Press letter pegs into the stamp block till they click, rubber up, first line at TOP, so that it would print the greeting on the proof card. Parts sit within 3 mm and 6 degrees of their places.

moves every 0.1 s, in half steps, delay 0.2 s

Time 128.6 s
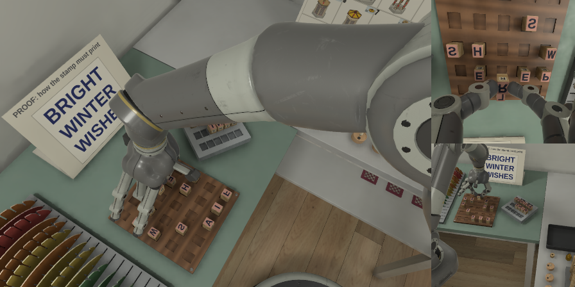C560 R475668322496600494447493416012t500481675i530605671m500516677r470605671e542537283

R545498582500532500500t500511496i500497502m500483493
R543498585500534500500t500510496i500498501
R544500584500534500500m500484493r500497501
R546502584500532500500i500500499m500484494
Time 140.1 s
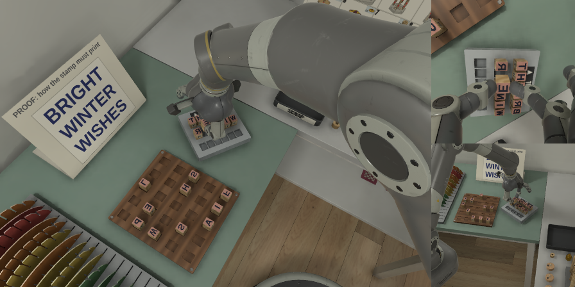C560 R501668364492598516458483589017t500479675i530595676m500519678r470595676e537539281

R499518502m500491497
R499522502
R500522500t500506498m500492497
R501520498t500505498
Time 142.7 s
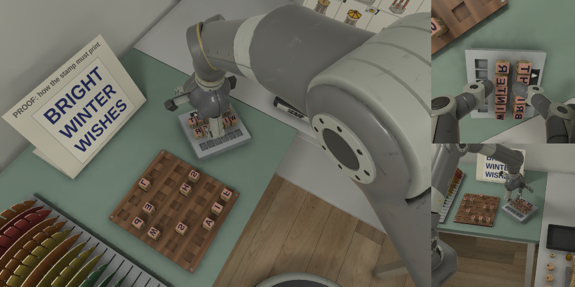C560 R501671365497600506457493590027t500474675i530615665m500524678r470615665e534545286

R500498500t500505500m500494500
Rt500505500m500494500
Rt500505500
Rt500505500m500494500
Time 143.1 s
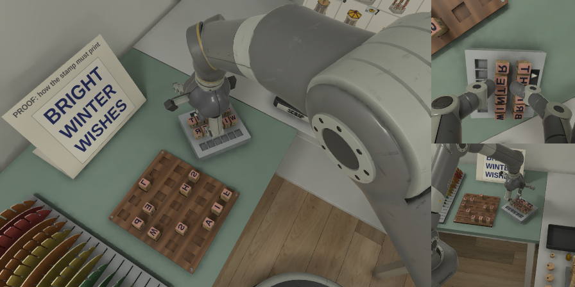C560 R501671365497600506457493590016t500479676i530623658m500518678r470625657e534545286

Rt500505500m500494500
Rt500505500m500494500
Rt500505500m500494500
Rt500505500m500495500
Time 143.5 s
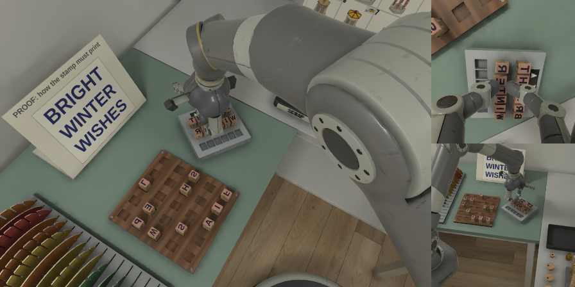C560 R501671365497600506457493590004t500484676i530623658m500512679r470625657e534545286

Rt500505500
Rt500501500m500497499
R500504500t500508497i500499500m500487494r500497502
R500508500t500517492i500497503m500473486r500494505
R500512500t500526486i500493505m500461475r500493506
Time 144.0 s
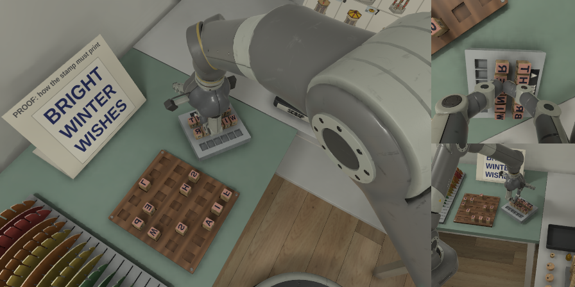C560 R501671365497600506457493590000t500488676i530623658m500508679r470625657e534545286

R499514502t500527485i500493506m500460473r500492506
R499516502i500492506r500492506
R499520502i500492505r500492506
R499516502i500492505r500492505
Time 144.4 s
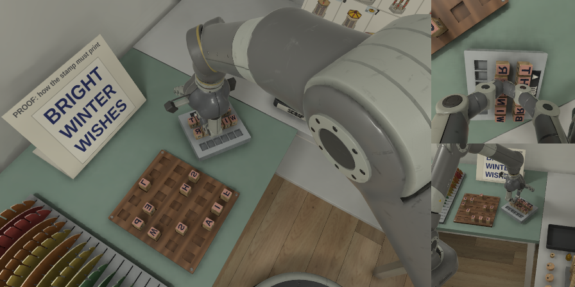C560 R501673365497600506457493590000t500490675i530616665m500506678r470616664e533546287

Rt500525486i500492505r500492505
Ri500492505r500492505
Ri500492505r500492505
R500512500i500495503m500461474r500493504
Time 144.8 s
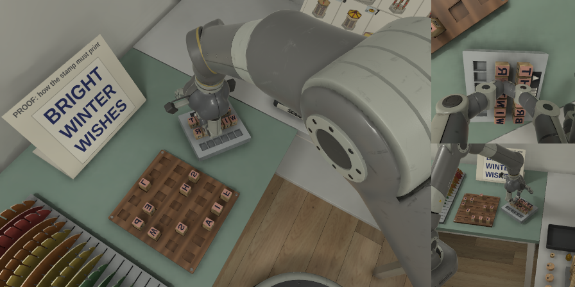C560 R501674365497600506457493590000t500490675i530606671m500506678r470607670e533547287

R500500500t500516491i500504498m500472482r500502499
R498488499500502500500t500500498i500513491m500495495r500514491
R496480489500508500500t500488501i500522484m500512500r500521486
R494480475502516501500t500488501i500519486m500515501r500519486
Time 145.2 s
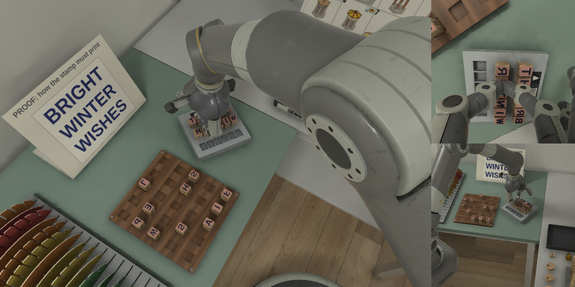C560 R500673365497600506457494590000t500490675i530603673m500506678r470602673e533546286

R486490451500532500500i500513490r500512490
R480496430500548500500
R477498420500554500500i500501499
R478498416501556498500i500502498
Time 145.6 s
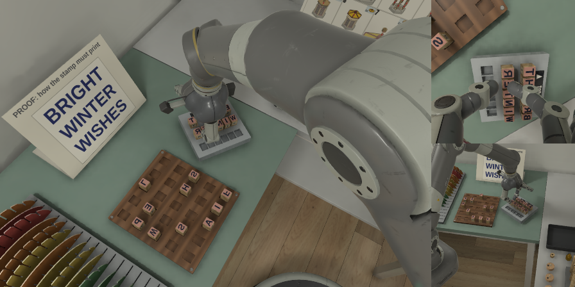C560 R498670357498600507475493597018t500479676i530624658m500520678r470623659e530542278

R478500416499556497500t500499500
R476502417498554499500
R477504420500554500500
R478504425500550500500
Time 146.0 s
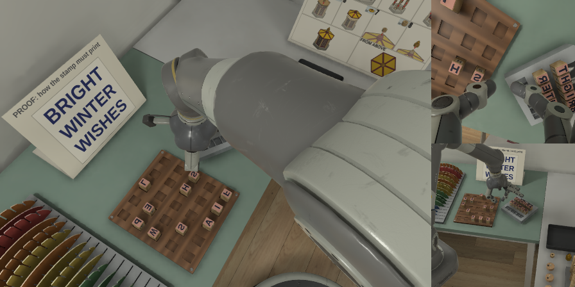C560 R493670339501600507518493598021t500477676i530623659m500521678r470624657e524538262

R485510444498538499500
R492514467498522499500e481510471
R496516485498510499500e486512487
R498514495
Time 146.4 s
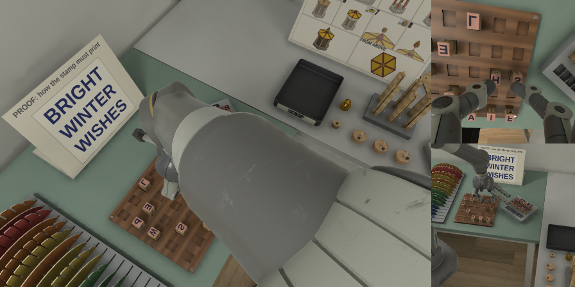C560 R489671324503600506549493587021t500477676i530623659m500521678r470624657e520539252

hold
hold
hold
R500500500
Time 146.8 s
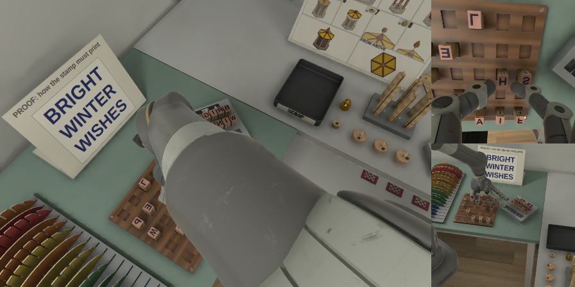C560 R489674323504600506552493585021t500477676i530623659m500521678r470624657e519540252

R500502500
R502514501
R504524502
R504524502502498501500
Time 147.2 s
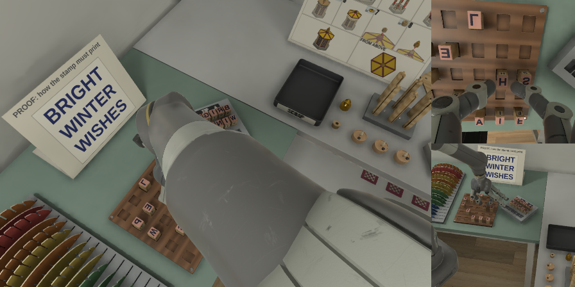C560 R489675323504600506552493585021t500477676i530623659m500521678r470624657e518541252

R502518501
R501512498500500500500
R500508500t500504500i500502498m500496500
Rt500506498i500501499m500492497r500498502
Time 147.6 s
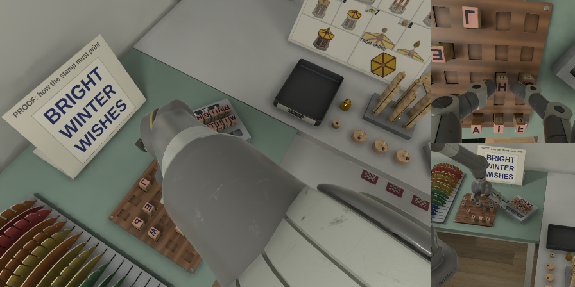C560 R489679323504600506551493586020t500477676i530623659m500520678r470624657e517543253

Rt500514495i500498502m500480492r500495504
Rt500519492i500494505m500472487r500493506
Rt500517493i500491507m500475489r500492506
R500490500i500491507m500477490r500492506
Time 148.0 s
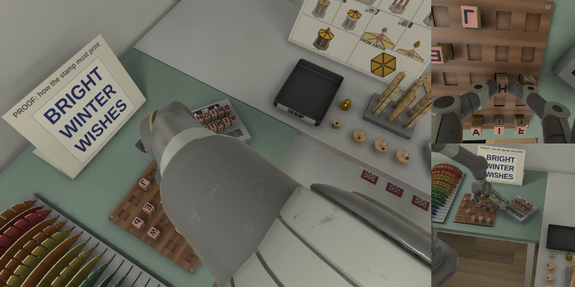C560 R489680324504600506551493586012t500480675i530620661m500516676r470620660e517543254

R500478500t500515494i500493505m500479490r500492506
R500458500t500514494m500480491r500492505
R502444501500498500500t500513495i500498501m500481492r500492505
R505450504500486500500m500482492r500492505
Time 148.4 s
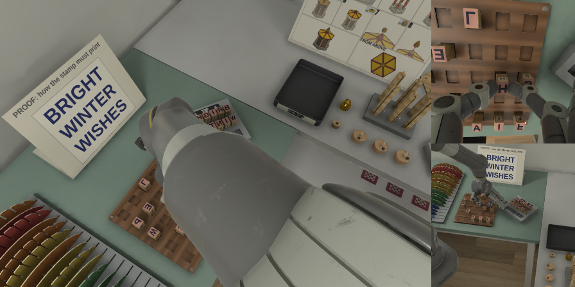C560 R489675324503600506551493586012t500481675i530608670m500516677r470611667e519540252

R509466513500470500500t500512496m500482493r500492505
R517482528498442499500r500492504
R524490543499416497500m500483493r500491504
R527496549500406500500t500511496r500493504
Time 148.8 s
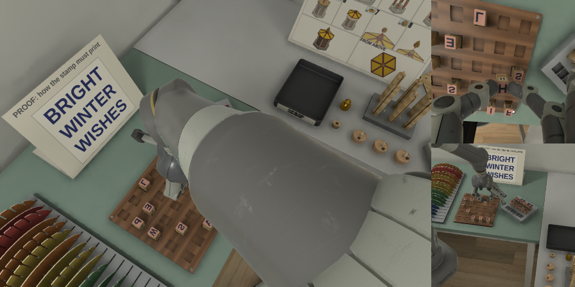C560 R491666327502600507528493596012t500480675i530603673m500516677r470602673e526535255

R527498546500404500500t500510496m500485494
R527500546500404500500t500509497m500486495
R525498545500406500500m500487495
R527500544500408500500t500508497r500499500
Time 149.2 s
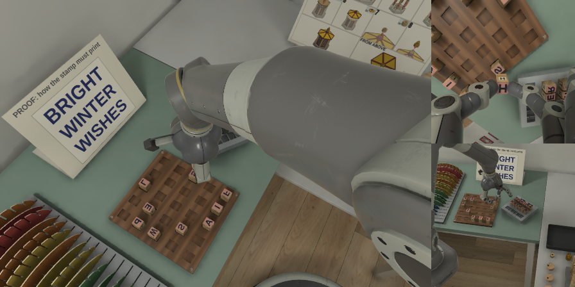C560 R497666337497600506456493590013t500481675i530603673m500516677r470595676e535532268

R527500544499408502500m500487495e539504552
R525500545499408502500t500507497m500488495e537508551
R525500545500408500500
R527500546500408500500
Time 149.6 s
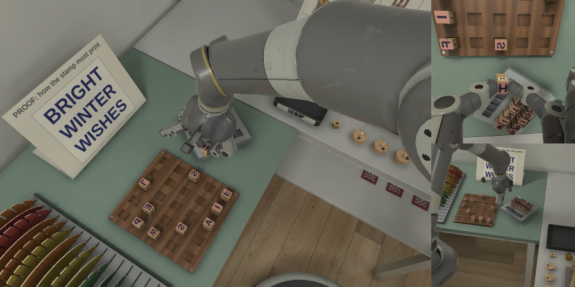C560 R503666347493600503408493539013t500481675i530603673m500516677r470594677e545533280

R527500546500408500500
R522504542500416500500t500508497m500487495
R515506529500440500500
R510508516502466501500t500509497m500486494
